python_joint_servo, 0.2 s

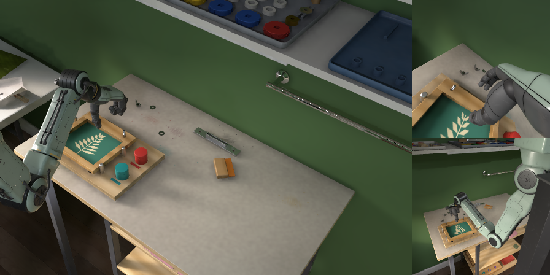R joints -34 11 109 -12 -85 17, 552 286 93, 0 0 -100, 97 24 0, 73, tips 19 10 149, 31 102 150, 8 103 150, -13 48 80. Torso joints 780. Base. Camera 19 -813 1148, 48 54 -69, 77 -63 5
arm.servo_j([-0.588, 0.193, 1.909, -0.209, -1.484, 0.296])
arm.gripper.move(0.073)
arm.move_thumb(0.019, 0.010, 0.149)
arm.move_index(0.031, 0.102, 0.150)
arm.move_middle(0.008, 0.103, 0.150)
arm.move_ring(-0.013, 0.048, 0.080)
torso.move(0.780)
base.move(0.000, 0.000, 0.000)

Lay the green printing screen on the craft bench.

arm.servo_j([-0.587, 0.190, 1.904, -0.205, -1.477, 0.296])
arm.gripper.move(0.074)
